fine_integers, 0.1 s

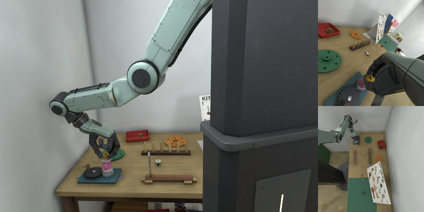R 379 339 872, 1 0 -100, -6 -100 0, 20, tips 18 37 148, 30 75 150, 8 77 150, -13 51 67. Base. Camera -502 328 1321, 93 -24 -29, -26 -96 -5
37873,33890,87178,31371,-1001,226,1992,1793,3700,14814,3034,7536,14976,837,7666,14984,-1333,5068,6731,0,0,0

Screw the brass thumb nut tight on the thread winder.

37843,33896,87262,31306,-2073,-43,534,2206,6124,14030,2850,6339,14593,729,6476,14487,-1331,5072,6723,-2,0,-1
